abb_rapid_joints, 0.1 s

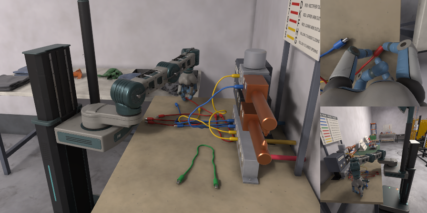R joints -2 -69 75 15 -52 88 77, 336 523 23, -2 3 -100, 70 71 1, 17, tips 0 -18 157, 46 0 157, 0 18 158, 23 0 98. Torso joints 555. Base. Camera 758 -962 601, -35 86 -38, 93 36 -2
MoveAbsJ [-1.5,-69.3,75.1,15.1,-51.6,87.8,77.1], vmax, fine, tool0;
g_MoveTo 17.1;
Set_thumb [0.0,-18.0,157.3];
Set_index [46.0,0.0,157.2];
Set_middle [0.0,18.0,157.6];
Set_ring [23.4,0.0,98.2];
Set_torso [555.2];
Set_base [0.0,0.0,0.0];

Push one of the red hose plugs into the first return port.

MoveAbsJ [-1.7,-69.2,75.4,14.9,-51.5,88.1,77.1], vmax, fine, tool0;
Set_index [42.6,0.0,158.3];
Set_middle [0.0,17.9,157.6];
Set_ring [23.5,0.0,99.0];
